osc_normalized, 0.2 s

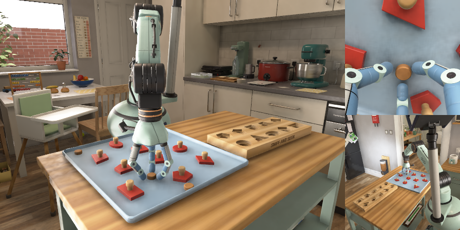R 518 -318 903, 0 0 -100, 9 100 0, 33, tips 0 -24 146, 21 12 147, -21 12 146. Base. Camera 1022 -637 1224, -76 59 -26, 61 79 0

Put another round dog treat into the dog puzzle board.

[0.000, -0.001, -0.011, 0.000, 0.000, 0.000, 0.54, 0.000, 0.000, 0.000, 0.000, 0.000, 0.000, 0.000, 0.000, 0.000, 0.000, 0.000, 0.000]
